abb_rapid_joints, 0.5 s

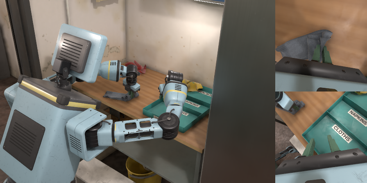R joints 122 50 -72 84 -78 77 -20, 629 -253 138, 32 47 -83, 82 -57 -1, 43. L joints 131 -3 -107 48 -88 86 46, 664 37 28, 20 21 -96, -5 -97 -23, 9. Torso joints 364. Base. Camera -620 -1073 969, 68 56 -47, 63 -77 0
T_ROB_R: MoveAbsJ [121.7,50.2,-72.3,84.5,-78.4,76.8,-20.2], vmax, fine, tool0;
T_ROB_R: g_MoveTo 43.2;
T_ROB_L: MoveAbsJ [130.6,-3.2,-106.5,48.1,-88.0,86.3,46.2], vmax, fine, tool0;
T_ROB_L: g_MoveTo 9.1;
Set_torso [364.0];
Set_base [0.0,0.0,0.0];

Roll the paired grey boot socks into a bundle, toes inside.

T_ROB_L: MoveAbsJ [131.0,0.8,-101.2,50.7,-84.7,82.4,48.9], vmax, fine, tool0;
T_ROB_L: g_MoveTo 4.6;
Set_base [-0.1,0.0,0.0];
